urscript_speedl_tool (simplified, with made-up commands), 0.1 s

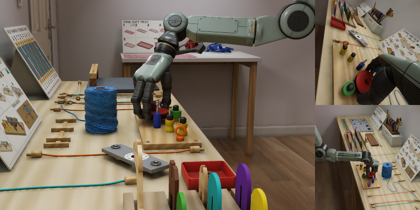R -6 269 1164, 0 100 1, -62 1 -78, 73, tips 20 9 149, 31 100 150, 8 101 150, -13 52 67. Camera 318, 0 21 98, 100 -1 0

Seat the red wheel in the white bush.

speedl(in_tool([0.002, -0.002, 0.017, 0.00, 0.00, 0.00]), a=5)
rq_move(128)
set_thumb([0.000, 0.000, 0.000])
set_index([0.000, 0.000, 0.000])
set_middle([0.000, 0.000, 0.000])
set_ring([0.000, 0.000, 0.000])
